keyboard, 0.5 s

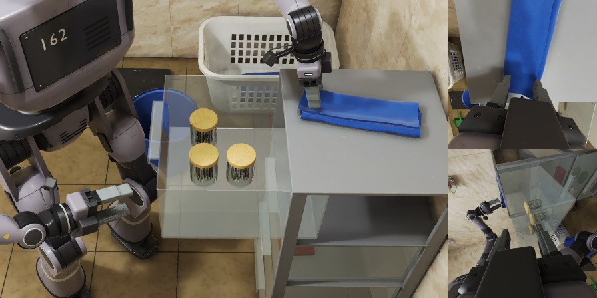R -187 1072 736, 84 21 51, -18 98 -11, 56. L 242 994 993, 25 97 -3, -17 1 -99, 50. Camera 1258, 2 77 64, 100 -3 0

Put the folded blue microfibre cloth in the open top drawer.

R> a30 s55 L> f26 e1
